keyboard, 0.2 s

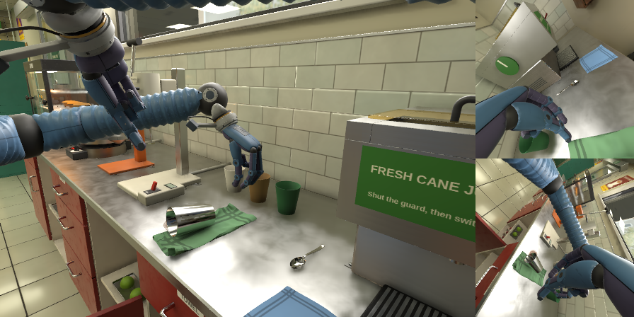R -160 91 436, 39 91 17, -41 0 91, 12, tips 17 22 144, 15 64 142, 6 34 81, -9 32 71. L 14 261 690, 0 100 0, -90 0 44, 10, tips 15 -22 144, 24 -47 142, 6 -46 142, -9 -32 71. Camera 1301, 0 27 96, 100 -1 0

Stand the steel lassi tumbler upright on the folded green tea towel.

R> x1 L> x6 thumb 0 -3 0
